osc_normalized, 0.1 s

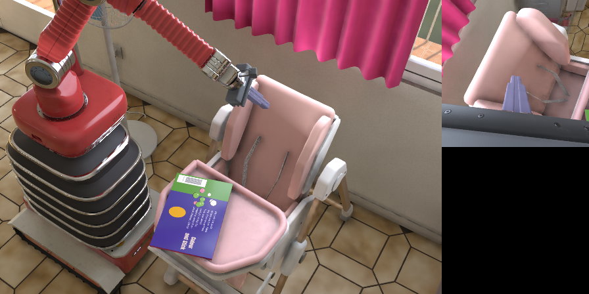R 655 315 919, 39 49 -78, 22 -87 -44, 0. Camera 1203 -801 2092, -36 56 -75, 84 55 1

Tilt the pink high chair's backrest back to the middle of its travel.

[0.044, 0.028, -0.008, -0.040, -0.019, 0.070, 0.99]
